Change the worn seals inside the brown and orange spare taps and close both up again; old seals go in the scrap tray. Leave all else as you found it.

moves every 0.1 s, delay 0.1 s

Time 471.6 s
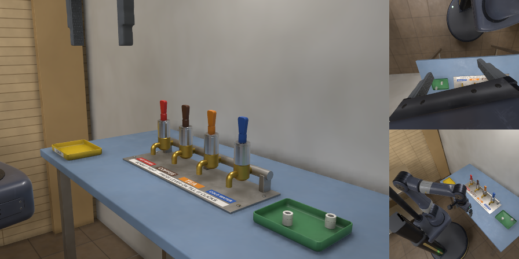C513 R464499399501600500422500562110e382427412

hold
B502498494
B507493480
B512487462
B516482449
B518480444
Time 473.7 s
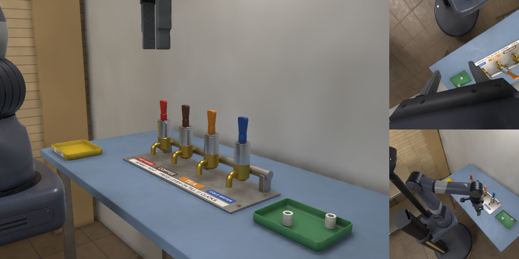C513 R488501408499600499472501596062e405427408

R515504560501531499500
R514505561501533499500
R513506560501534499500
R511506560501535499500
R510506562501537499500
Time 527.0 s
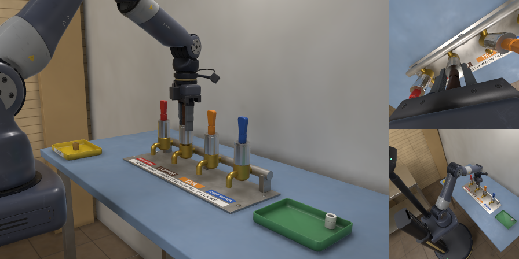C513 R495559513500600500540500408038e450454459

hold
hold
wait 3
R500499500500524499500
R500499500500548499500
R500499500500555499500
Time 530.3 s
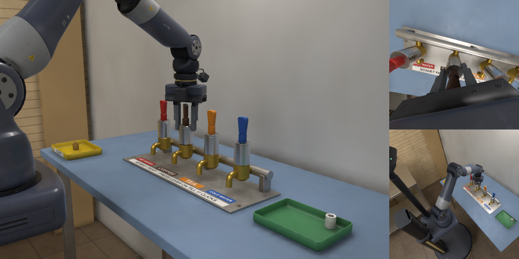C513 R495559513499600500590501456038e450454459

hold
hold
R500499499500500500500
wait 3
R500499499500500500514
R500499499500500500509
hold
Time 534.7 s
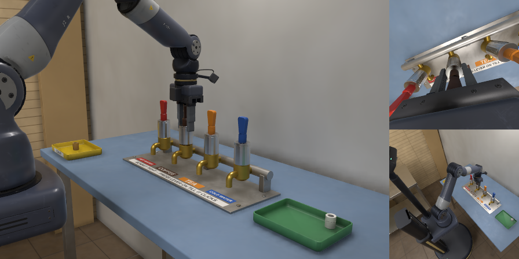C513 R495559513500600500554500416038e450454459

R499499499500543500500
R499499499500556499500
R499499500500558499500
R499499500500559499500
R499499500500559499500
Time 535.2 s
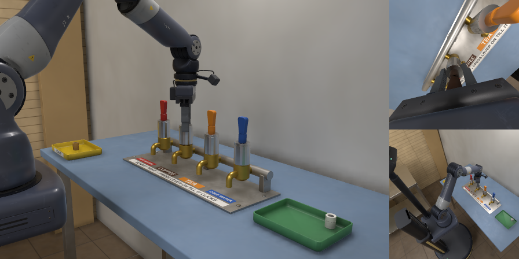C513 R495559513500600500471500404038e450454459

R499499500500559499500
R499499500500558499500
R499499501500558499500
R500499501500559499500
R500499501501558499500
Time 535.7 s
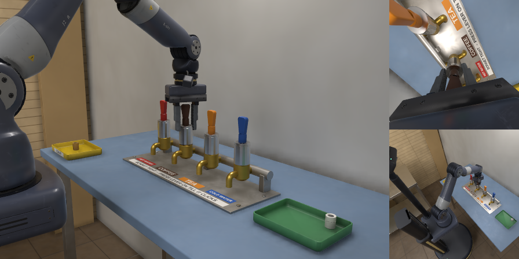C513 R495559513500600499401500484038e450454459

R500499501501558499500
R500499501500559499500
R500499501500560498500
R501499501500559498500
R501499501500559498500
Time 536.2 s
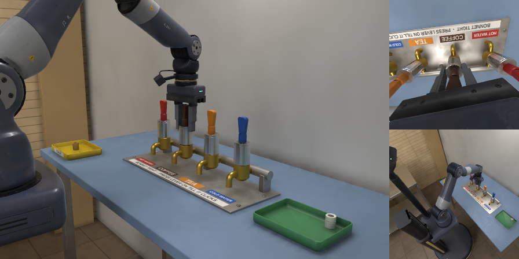C513 R495559513499600500441500581038e450454459

R501499500500558498500
R501499500500558498500
R501499500499559499500
R501499500499559499500
R501499500500559499500
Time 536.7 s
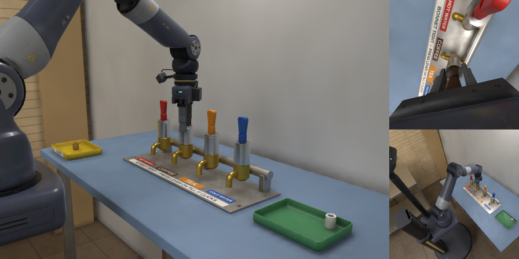C513 R495559513500600500547500588038e450454459

R501499499500558499500
R501499499500558499500
R500499499499558499500
R500499499499559499500
R500499499500556499500
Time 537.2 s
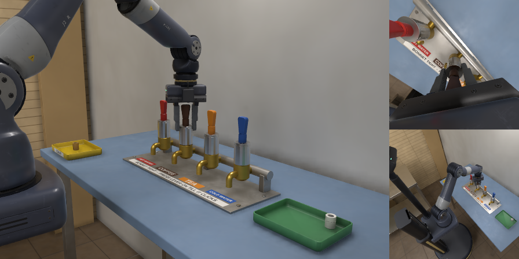C513 R495559514499600500600501498038e450454459

R500499499500538499500
R500499499500515499500
hold
hold
R500499499500500499514
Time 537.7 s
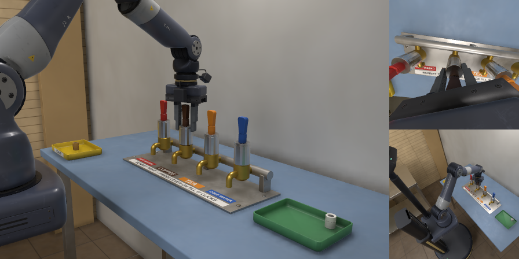C513 R495559513499600500589501454038e450454459

R500499499500500499509
hold
hold
R499499499500491500515
R499499499500468500500
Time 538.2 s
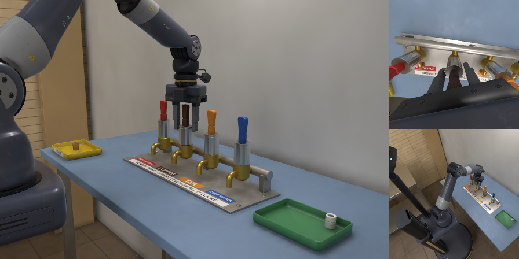C513 R495559514500600500590500456047e450454459

R500499499500450500500
R500500498500443500500
R500500498500442501500
R500499499500442501500
R500499499500441501500
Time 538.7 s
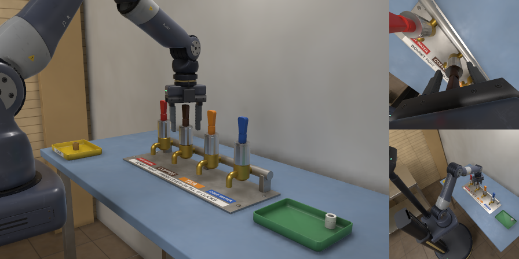C513 R495560513500600500581500559062e450454459

R499499499500443500500
R499499499501443500500
R500499499500442501500
R500499498500442501500
R500499499500441501500
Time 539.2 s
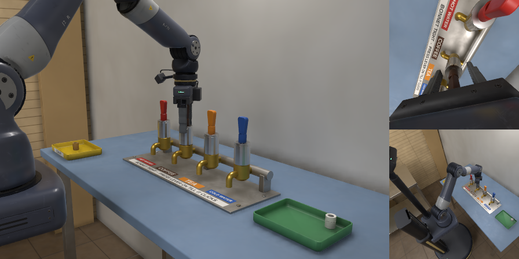C513 R495560514500600500496500600062e450454459

R500499499500441500500
R499500499500442500500
R499499499500443501500
R500499499500443501500
R500499499500442501500
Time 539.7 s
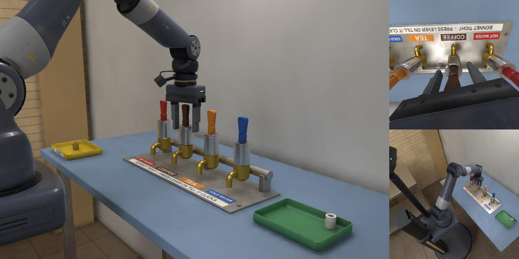C513 R495559514500600500408500540062e450454459

R500499499500442500500
R500499499501442500500
R500499499501442501500
R500499498500442501500
R499499499500442500500
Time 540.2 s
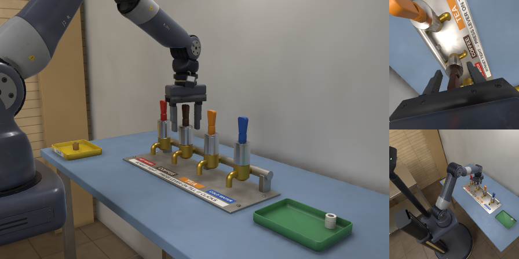C513 R495559514500600500423500436062e450454459

R499499499500443500500
R499499499500442500500
R500500499500442501500
R500499499500442501500
R500499499501451500460
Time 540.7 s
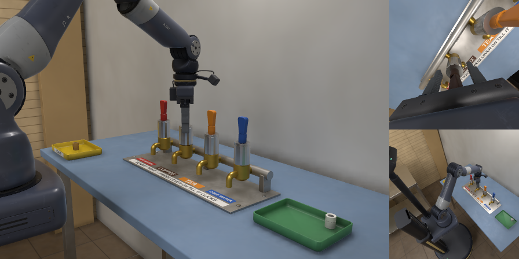C513 R495560514500600499523499403062e450454459

R500499499501474500460
R500499498500492500460
R500499498500499500460
R499499499500501500460
hold
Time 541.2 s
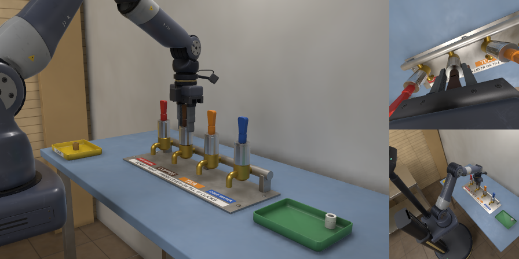C513 R495559513500600500554500416038e450454459

R499499499500509500500
R499499499500532500500
R499499499500550500500
R499499499500557499500
R499499500500559499500
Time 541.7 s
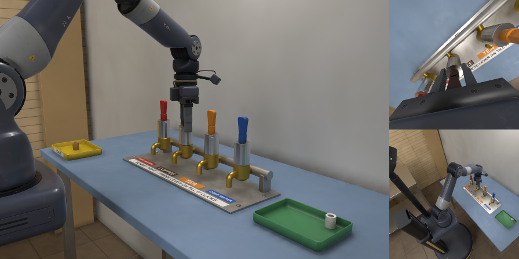C513 R495560513500600500503500400038e450454459

R499499500500558499500
R499499500500559499500
R499499500500559499500
R499499500500558499500
R500499501500558499500
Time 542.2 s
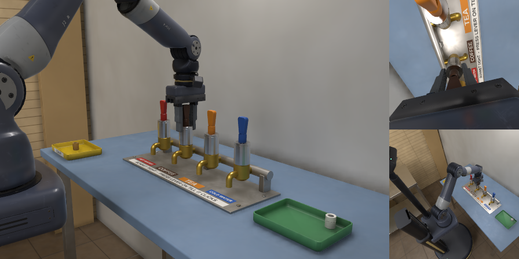C513 R495560513500600500412500453038e450454459

R500499501500558499500
R500499501500558499500
R500499501501558499500
R500499501501558499500
R500499501500558498500
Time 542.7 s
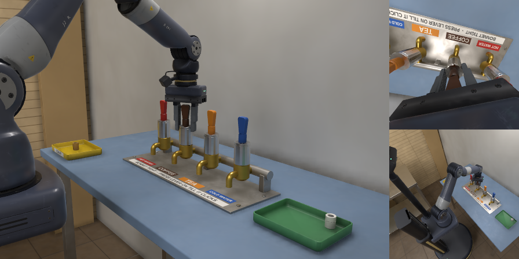C513 R495560513499600500418499558038e450454459

R501499501500558498500
R501499500500559498500
R501499500500559499500
R501499500499558499500
R501499500499558499500
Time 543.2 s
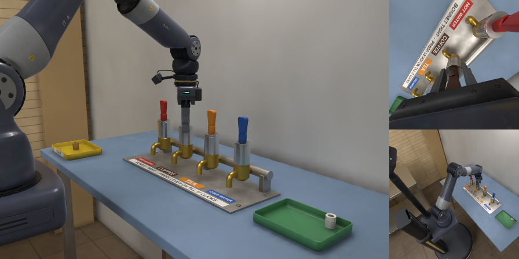C513 R495560513499600500514500599038e450454459

R501499500499559499500
R501499500499559499500
R501499499499558499500
R500499499500558499500
R500499499500558499500
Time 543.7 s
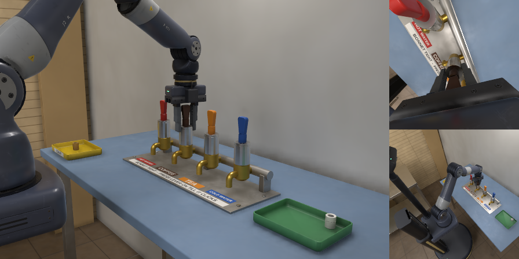C513 R495560513499600500595500531038e450454459

R500499499499558499500
R500499499499548499500
R500499499500526499500
R500499499500508499500
hold
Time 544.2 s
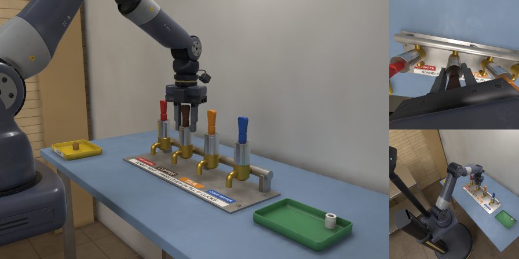C513 R495560513499600500589501455038e450454459

hold
R500499499500500499515
R500499499500500499509
hold
hold
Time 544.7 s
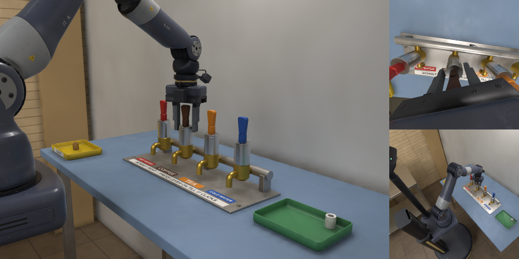C513 R495560514500600500589500454047e450454459

R499499499500491500515
R499499499500470500500
R500499499500452500500
R500499499500446500500
R500500498500446501500
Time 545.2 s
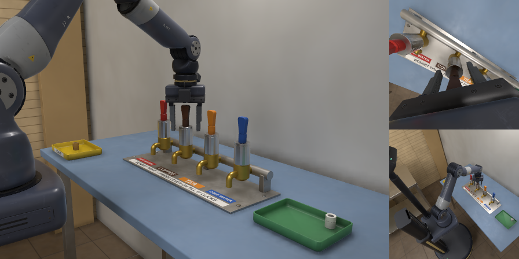C513 R495560514500600500599500514062e450454459

R500500498500445501500
R500499499500445501500
R499499499500445500500
R499499499501445500500
R500499499500445501500
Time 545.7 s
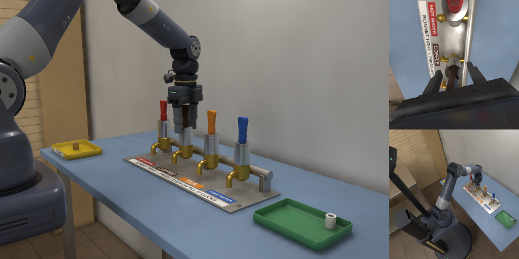C513 R495560514500600500537500593062e450454459

R500499499500454501500
R500499499500475500500
R500499499500493500500
hold
R500499499500500500460
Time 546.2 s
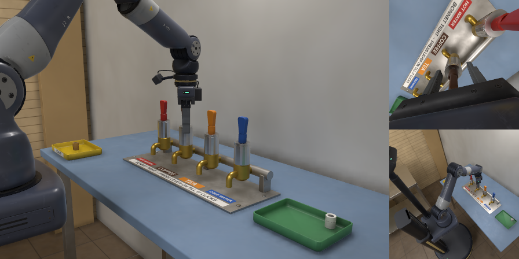C513 R495560514500600500495500600062e450454459

R500499498500500500460
R499499498500501500460
R499499499501501500460
R500499500501500500461
hold
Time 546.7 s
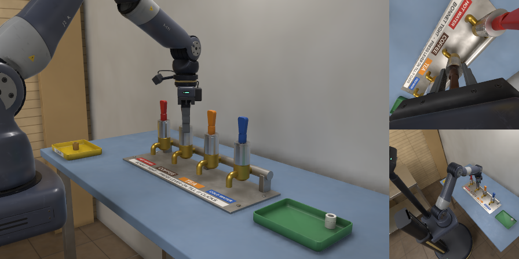C513 R495560513500600500495500600038e450454459

R500499500500508500500
R500499500500527500500
R500499500500543499500
R500499500500549499500
R500499500500550499500
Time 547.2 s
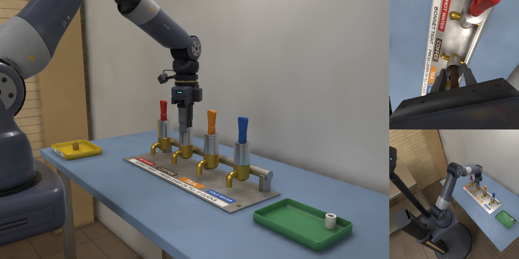C513 R495560513500600500548500588038e450454459

R500499500500551499500
R500499500500550499500
R500499500500550499500
R500499500500548499500
R500499500500539499500
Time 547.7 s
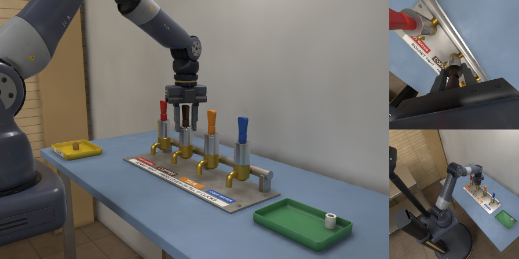C513 R495560513499600500599501514038e450454459

R500499500500531499500
R500499500500524499500
R500499500500517499500
hold
R500499499
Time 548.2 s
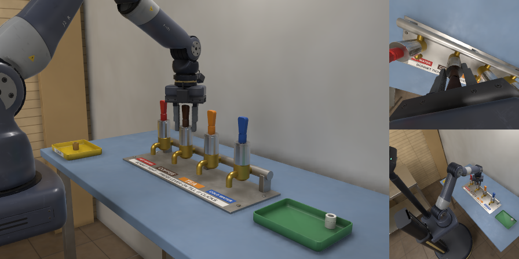C513 R495560514500600500598500478039e450454459

R500499499500503500500
hold
hold
R500499499500502500517
hold
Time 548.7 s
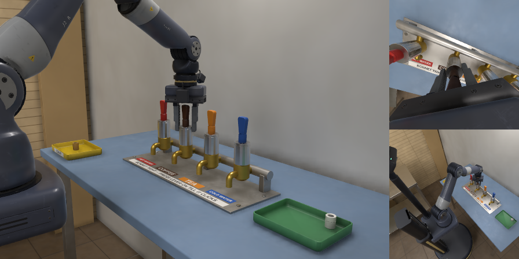C513 R495560514500600500597500477045e450454459

hold
hold
R499495499
R499486499
R500474499
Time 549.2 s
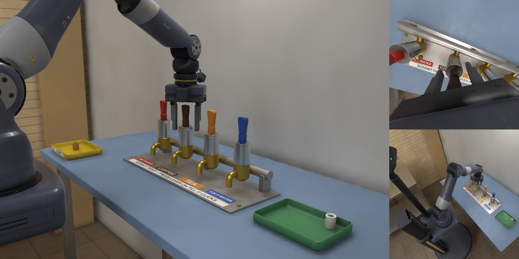C513 R495557514500600500597500476056e450453458

R500463499
R500458498
R500461497500502500500
R504467495500504500500
R509475488500506500500
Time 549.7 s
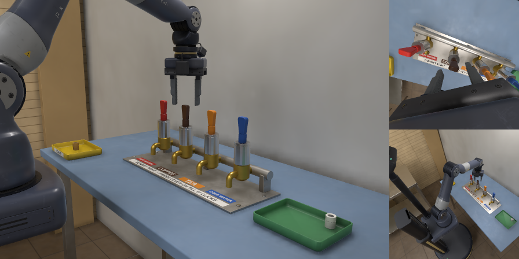C513 R495537513500600500596500473056e445447452

R515481479500510500500
R523487469500516500500
R528494463500518500500
R528501463500517500500
R523507470500513500500
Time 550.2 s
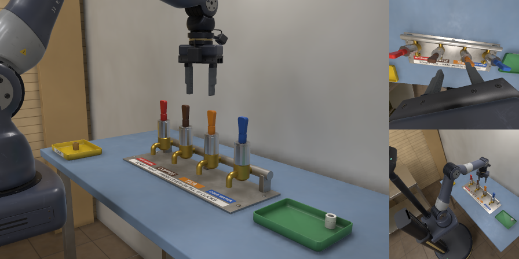C513 R508532497500600500585500448056e449444444

R515511480500509500500
R507510489500505499500
R502504495
R500500498
hold
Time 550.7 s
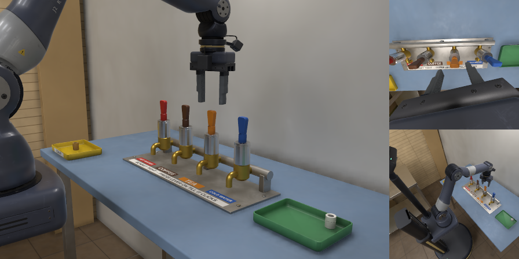C513 R513536491500600500580500440056e451444442

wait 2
R500510499
R500521499
R500527499
R499529499
R499531498
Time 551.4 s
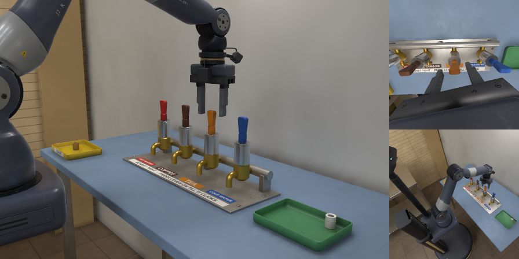C513 R513547491500600500580500440056e454448445

R499531499500500500500
R500526499
R500520499
R499511499
R499502499500500500500
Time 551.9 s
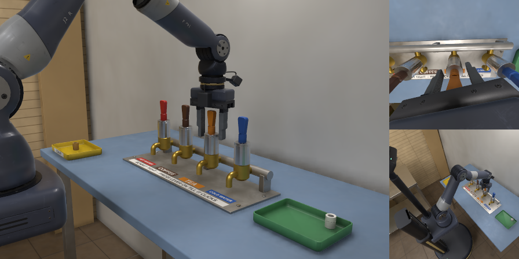C513 R513560491500600500580500440056e459452448

R499499499
R500499499500500500460
R500499499500500500460
R499499499500500500460
R499499499500500500460
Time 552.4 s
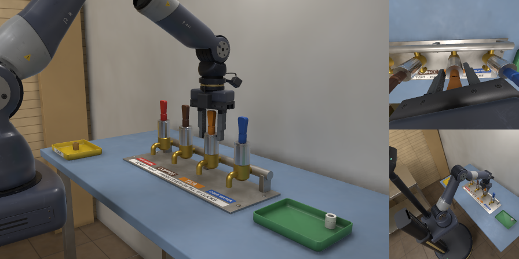C513 R513560491500600500580500440039e459452448

R499499500500500500461
hold
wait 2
R499499499501475500500
R499499500501450501500
R499499500500441501500
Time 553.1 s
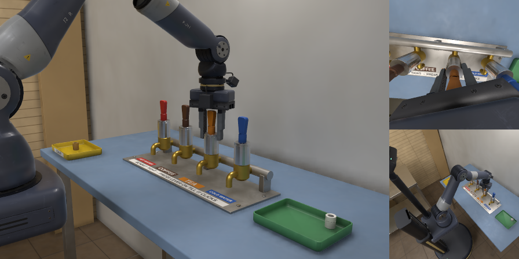C513 R513560491500600500596500473038e459452448

R499499500500441501500
R499499499500441501500
R500498499500440501500
R500498500500441502500
R500498500500442502500
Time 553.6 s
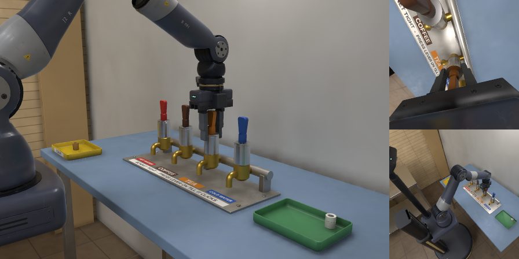C513 R513560491501600500566500575038e458452448

R500498500500441501500
R500498500500442501500
R500498500500442501500
R500498500500442501500
R500498500500442501500
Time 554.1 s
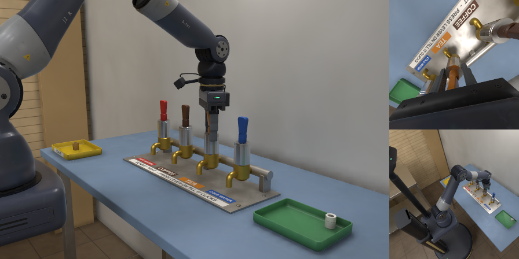C513 R512560490500600500461500592038e458452448

R500498501500442500500
R500498501500442500500
R500498501500442501500
R500497501501441501500
R500497501501441501500
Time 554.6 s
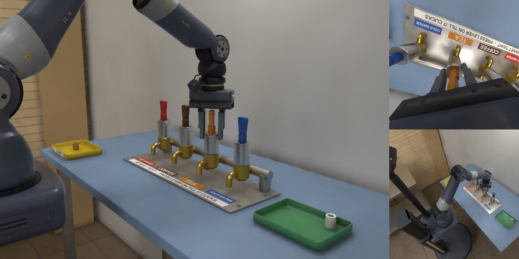C513 R513560490500600499400500506038e458452448

R500497501501441501500
R499497501501442501500
R499497501500441502500
R499497501500442502500
R499497501500441501500
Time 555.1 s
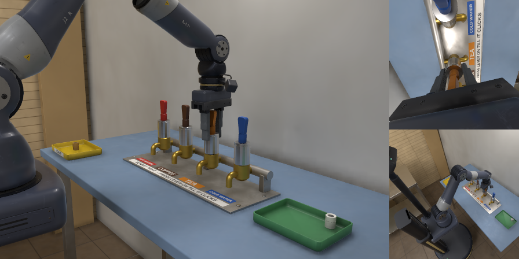C513 R513560490501600500451500413038e458452448

R499497501500441501500
R499497501500442501500
R499497500500445501500
R499497500500467501500
R499497500500488501500
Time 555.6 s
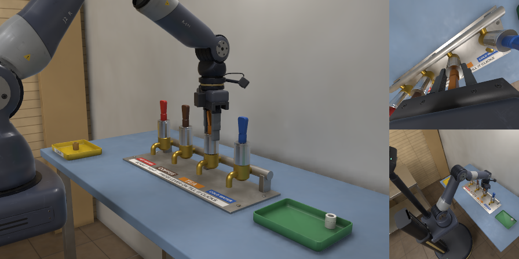C513 R513560491500600500544500410038e458452448

hold
hold
R499499499500500500500
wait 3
R499499499500500500514
R499499499500500500509
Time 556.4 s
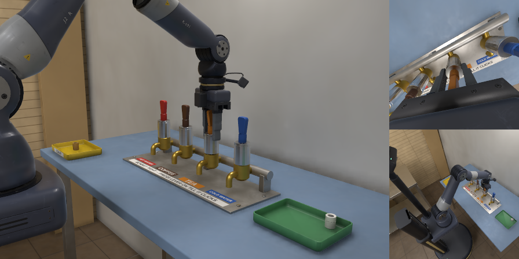C513 R513560491500600500546500411044e458452448

hold
hold
R500499499500502500515
R500499499500521500500
R499498500500544500500
R499498500500555500500
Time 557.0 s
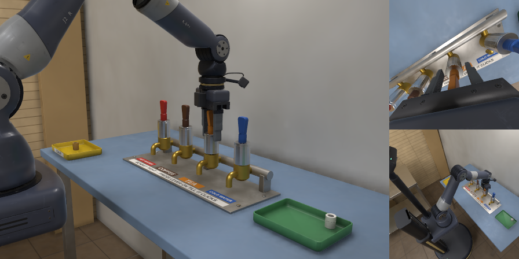C513 R513560491500600500524500403062e458452448

R500498500500557499500
R500499499500558499500
R499499499500558499500
R499500499500558500500
R499500499500557500500
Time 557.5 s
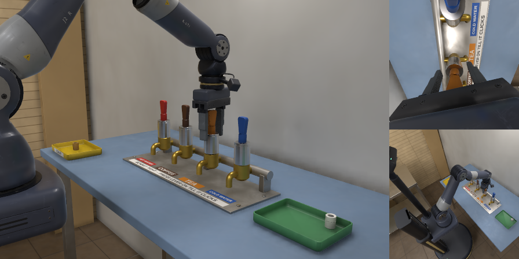C513 R513559491500600500425500434062e458452448

R500500499500558499500
R500499499500559499500
R499499499500558500500
R499499499500557500500
R500500499500559500500
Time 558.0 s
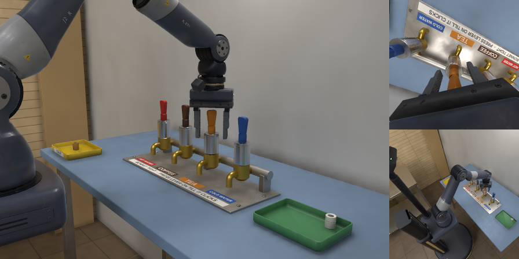C513 R513560491500600500407500538062e458452448

R500500499500558499500
R500499499500558499500
R499499499500558500500
R499499499500557500500
R500500499500557499500
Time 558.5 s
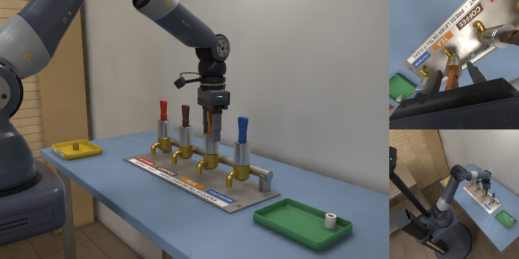C513 R513560491500600500493500600062e458452448

R500499500500558499500
R499499499500558500500
R499500499500558500500
R500500499500558499500
R500499499500558499500
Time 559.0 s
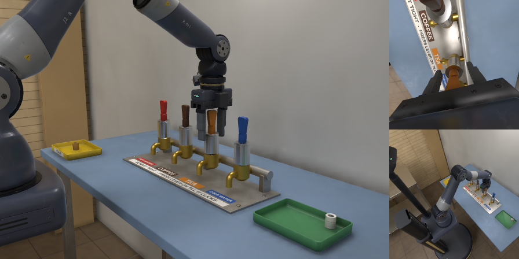C513 R513560491500600500586500551062e459452448

R499499499500557499500
R499500499500559500500
R499500499500556500460
R500499499500538499460
R500499499500515499460
